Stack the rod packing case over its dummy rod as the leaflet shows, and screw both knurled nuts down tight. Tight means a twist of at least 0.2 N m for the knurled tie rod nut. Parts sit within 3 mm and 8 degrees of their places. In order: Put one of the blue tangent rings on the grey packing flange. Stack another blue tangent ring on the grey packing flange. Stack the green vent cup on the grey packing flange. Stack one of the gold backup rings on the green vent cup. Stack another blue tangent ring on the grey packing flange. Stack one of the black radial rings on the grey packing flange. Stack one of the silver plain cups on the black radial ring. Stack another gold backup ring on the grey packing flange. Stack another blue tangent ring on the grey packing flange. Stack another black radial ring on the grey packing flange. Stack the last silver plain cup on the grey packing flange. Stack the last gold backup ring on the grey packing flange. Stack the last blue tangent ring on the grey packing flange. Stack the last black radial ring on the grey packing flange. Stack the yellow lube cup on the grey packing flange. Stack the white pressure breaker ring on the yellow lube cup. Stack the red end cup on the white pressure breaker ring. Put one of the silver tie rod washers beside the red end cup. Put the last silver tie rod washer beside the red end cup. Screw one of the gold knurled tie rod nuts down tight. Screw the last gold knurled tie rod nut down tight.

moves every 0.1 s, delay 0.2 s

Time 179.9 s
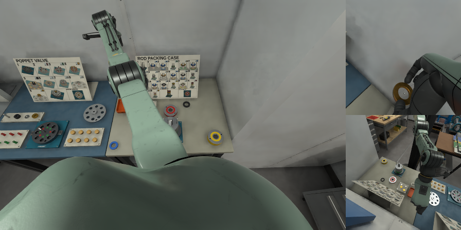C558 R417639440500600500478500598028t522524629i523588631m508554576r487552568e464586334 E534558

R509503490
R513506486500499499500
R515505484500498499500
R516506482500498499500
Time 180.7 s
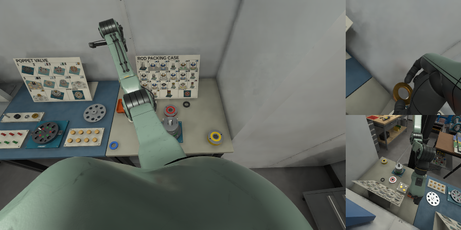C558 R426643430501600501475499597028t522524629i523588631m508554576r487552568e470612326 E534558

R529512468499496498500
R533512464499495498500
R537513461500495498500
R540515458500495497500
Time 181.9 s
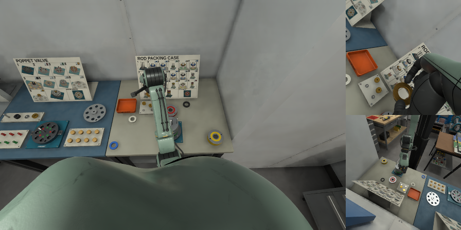C558 R473661379509599508455497589028t522524629i523588631m508554576r487552568e500660282 E534558

R536520460499496498500
R533522465499496498500
R525521473500497498500
R515519482500498498500
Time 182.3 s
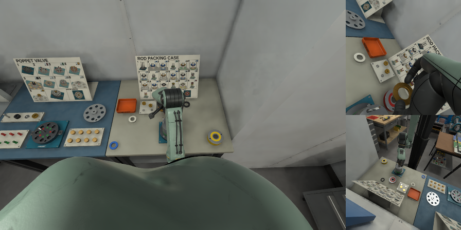C558 R487668363511599509449497586028t522524629i523588631m508554576r487552568e505665267 E534558

R507514491
R502508497
R500503500
R500501500
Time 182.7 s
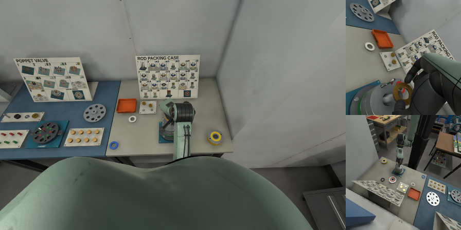C558 R495676354512599510446498584028t522524629i523588631m508554576r487552568e507667254 E534558

Rt502516495i502484493m500500499
hold
hold
R498498500498500501500
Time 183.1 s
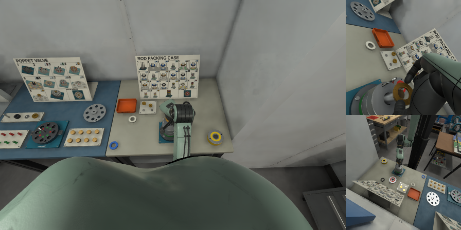C558 R495677354513599510446499584028t523524629i523588631m508554576r487552568e507667254 E534558

R497498499497500502500
R498502499498500502500
R500508500
R503508502498500503500
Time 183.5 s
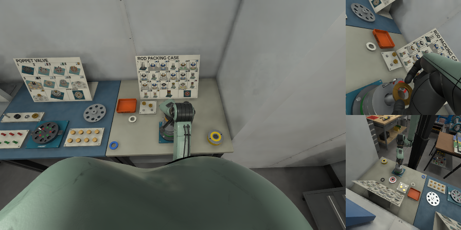C558 R495676354511599507446500584028t524524630i522588631m508554576r487552568e507667255 E534558

R506504504496500505500
R506502504494500509500
R505503503492500513500
R504504502490500516500
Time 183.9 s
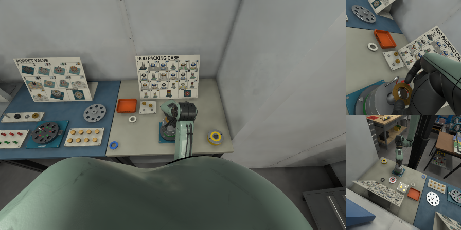C558 R496679355505600503446500584028t524524630i522588631m508554576r487552568e508667258 E534558

R503504501490501517500
R502505500493501511500
R500506499
R499504498
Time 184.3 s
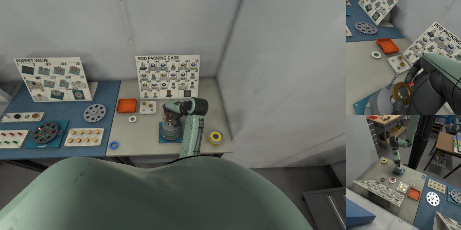C558 R496681355482598489447500585028t525524630i522588631m508554576r487552568e511666263 E534558

hold
R500500499
hold
hold
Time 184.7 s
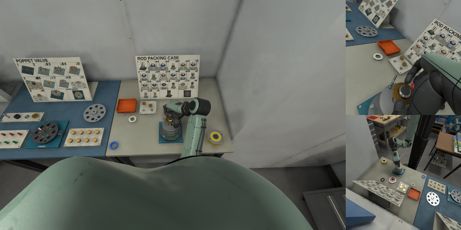C558 R496683354481597488447500585028t524524630i522588631m508554576r487552568e511666263 E534558

R500503499499500502500
R501508499497500505500t499516495
R502514499494500510500
R502519500492500514500
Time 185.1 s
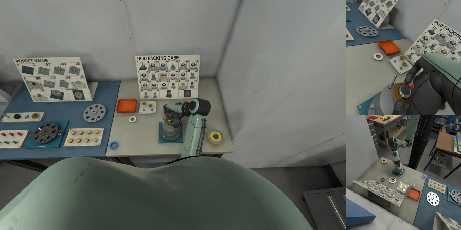C558 R495684354479597486447500585028t524524629i522588631m508554576r487552568e512666263 E534558

R503517500493500512500
R502511499495500508500
R501505499497500504500
R501502499
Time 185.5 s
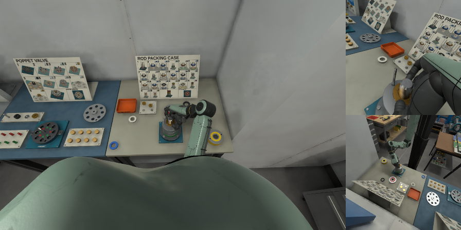C558 R495690354463590477446500584027t522525629i522588631m508554576r487552568e514665265 E534558

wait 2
Rt500509498i501490497
Rt500501500i500499500
R500501500t500499500i500501500
hold
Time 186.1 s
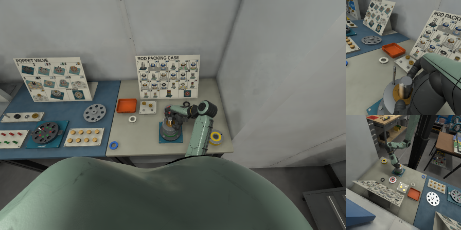C558 R495691354461589475446500584027t522525629i522588631m508554576r487552568e514665266 E534558

Rt500498500i500501500
Rt499495504i499504504m500499506r500498505
Rt497493509i498507509m500499507r500499506
Rt497493512i498505511m500500507r500499506
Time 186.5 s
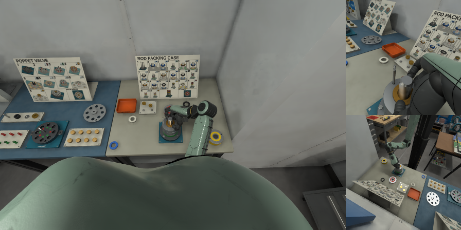C558 R495691354461589475446500584029t522523630i522590631m508554576r487552568e514665266 E534558

Rt498495509i499502507m500500507r500499506
Rt501497505i499503505m499500507r500498505
Rt500496502i499504503r500499504
Rt498496500i499504502
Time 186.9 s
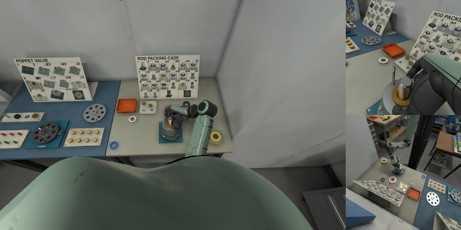C558 R495690355461589475447500584036t520519641i520595643m508553586r487549576e514665267 E534558

R499505498t495497499i499505501m500500501r500500501
Ri499506501
R499503499500500499500i499506501
R498499499501500496500
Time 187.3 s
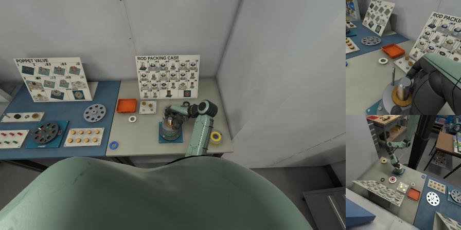C558 R496690355461589476447499585039t521516642i520595644m507553589r487549579e514665266 E534558

R497493499503500493500i499505501
R497485500506500490500t500499501i499502500
R495477498507500488500t502499501i500498499
R489473495506500489500i501497499
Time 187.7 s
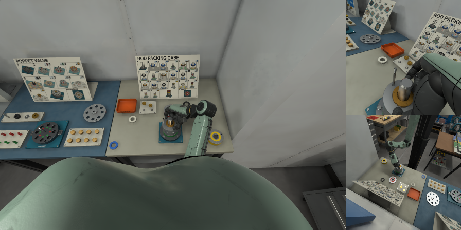C558 R495688354467592480447500585043t517515641i519601645m508553590r487549579e512666264 E534558

R480475493505501491500t502504494i501495495
R471482492504503494500t502505494i501495495
R462493490502504497500t501506499i501494499m500500499r500500499
R454505487501505498500t501500499i500500499m501500500r500500501
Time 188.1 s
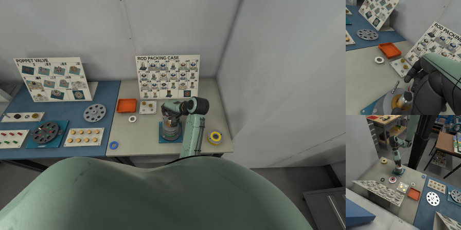C558 R491678353481597488448500585041t519515641i520598643m508553590r487549579e510666263 E534558

R451514486502505497500t500501499i500499499
R452520486502505497500t500506498i500494498m500500498r500500498
R453522488502505498500t500499499i500501499m499500500r500499500
R454523488502505498500t500499500i500501500r500499500
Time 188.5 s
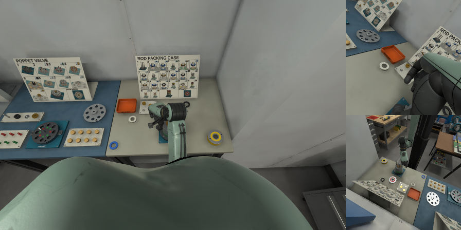C558 R472680348486599492454501589035t520519637i520594640m508553589r487549580e506667254 E534558

R455524488502505498500t500502499i500498499m500500499r500500499
R454526488501505497500t500508499i501491498m501500496r500500496
R453527488501506497500t500498498i500501497m500500501r500501501
R452527488502506498500t500498499i499503500m500500502r500500502
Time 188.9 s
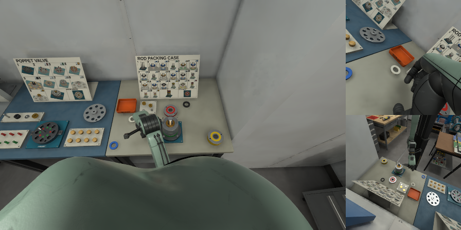C558 R450691342490599496462501593031t520522636i520591639m508553588r487548578e505668247 E534558

R451527487502505498500t500494499i499506499m500500503
R450528488501505497500i500502499r500500501
R451528489501506497500
R457523490501505498500
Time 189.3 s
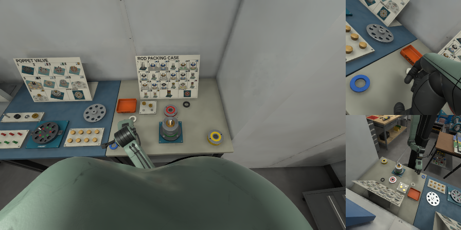C558 R428703336495600498471500596033t520521635i520593637m508553589r487548579e500667250 E534558

R464519490501504498500
R475513493
R486508497500501500500
R494504499
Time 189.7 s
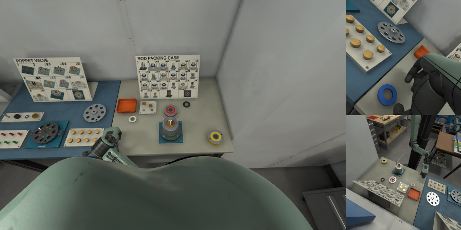C558 R413712332500600500477500597035t520519634i521593636m508553589r487548580e493666253 E534558

hold
R500500500500500500500
hold
R500501500
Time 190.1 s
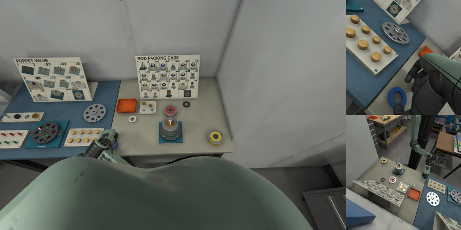C558 R408714331500600500478500598035t520519634i521593636m508553589r487548580e490666255 E534558

R500507500
R500513500
R500515500
R501515500
R501512499
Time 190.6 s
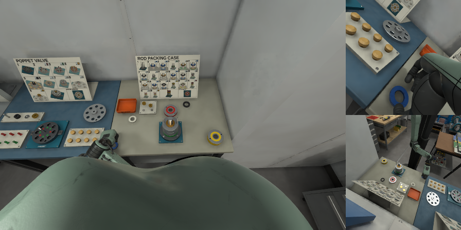C558 R408718331500600500478500598035t520519634i521593636m508553589r487548580e490666255 E534558

R501508499
R501505499
hold
Rt502504495i501497495
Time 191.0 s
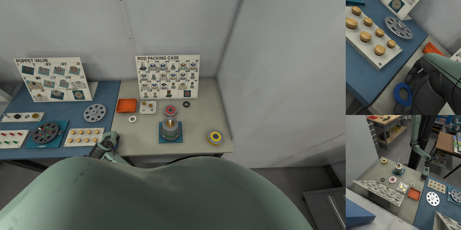C558 R408722332500600500478500598034t520519634i521593636m508553589r487548580e490666254 E534558

Rt502505495i501495495
Ri501495496
Rt500499501i500501500
Rt499503501i500495499m500500499r500500499
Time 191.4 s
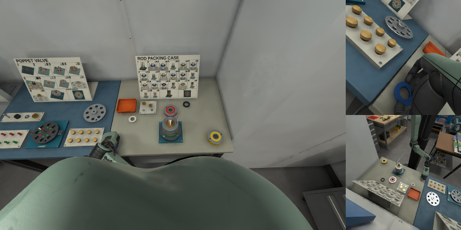C558 R409723331500600500479500598030t522523630i522590631m508553589r487548580e491666254 E534558

Rt500510500i502489498m500499496r500500496
Rt500515498i502485496
Rt501514497m500500496r500500496
R500499500t502516493i502485494m500500496r500500497
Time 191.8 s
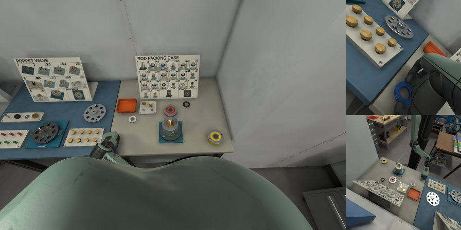C558 R409723331500600500478500598027t521524631i522588631m508552587r487548577e490666254 E534558

R500496500m500500496r500500497
R500491500m500500496r500500497
R500486500t501515494m500500496r500501497
R500483500
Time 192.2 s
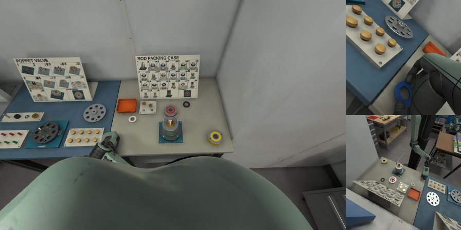C558 R409721331500600500478500598027t522524630i522588631m508552582r487548573e491666254 E534558

R499482500m500500497r500501497
R499487499
R499494499m500501498r500501498
R500499500
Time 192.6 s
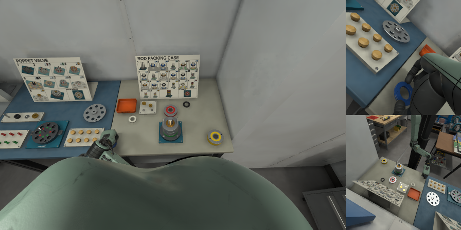C558 R408714331500600500478500598027t522524630i522588631m508552578r487550570e490666254 E534558

Rm500502499r500502499
hold
R503498501
R509494502500499499500
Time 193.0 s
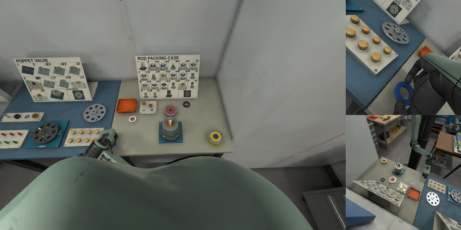C558 R408714331500600500478500598028t522524630i522588631m508554576r487551568e490666254 E534558

R518488503501498498500
R528482506501497497500
R536477509501496496500
R542472511501495495500
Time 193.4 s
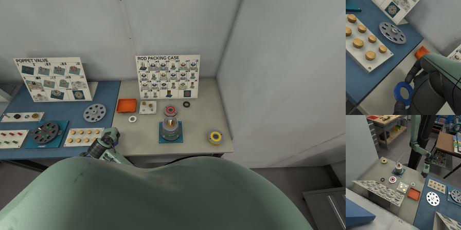C558 R416709333503600501476500597028t522524630i522588631m508554576r487552568e494667253 E534558

R546470511501494495500
R547469511502494495500
R548469511502495494500
R548470511502495494500
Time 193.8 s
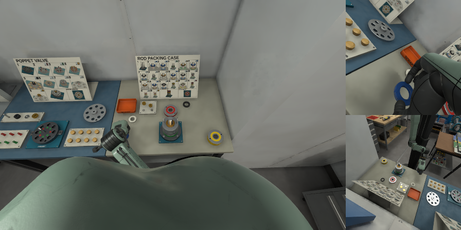C558 R436696338509600504467499594028t522524630i522588631m508554576r487552568e501668250 E534558

R547471512502494495500
R548471514502494495500
R549471515502495494500
R550471514502495494500
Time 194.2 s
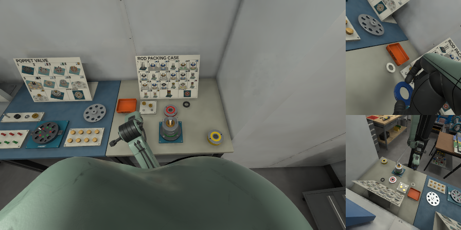C558 R454684343514599508460498592028t522524630i522588631m508554576r487552568e503668248 E534558

R551473513503495494500
R552478513503495495500
R549488512502495495500
R542500512502496495500
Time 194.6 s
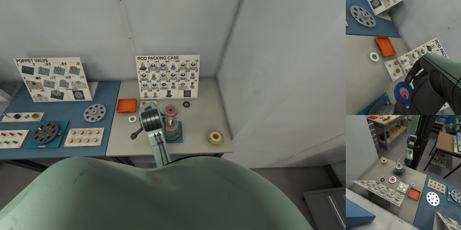C558 R480671350521597514451498587028t522524630i522588631m508554576r487552568e505668252 E534558

R531510509502497496500
R519517505501498498500
R510517502501499498500
R503512501
